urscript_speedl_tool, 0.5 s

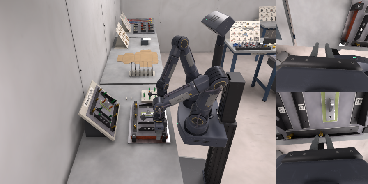R 149 1002 1300, -1 100 -1, 2 1 100, 24. L 93 892 919, 0 100 0, 2 0 100, 22. Base. Camera 1966, -2 54 84, 100 3 0

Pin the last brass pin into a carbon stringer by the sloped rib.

speedl(in_tool([-0.010, 0.191, 0.004, 0.00, 0.00, 0.00]), a=5) # right
rq_move(191) # right
speedl(in_tool([0.000, 0.001, 0.000, 0.00, 0.00, 0.00]), a=5) # left
rq_move(203) # left
set_base([0.000, 0.000, 0.000])
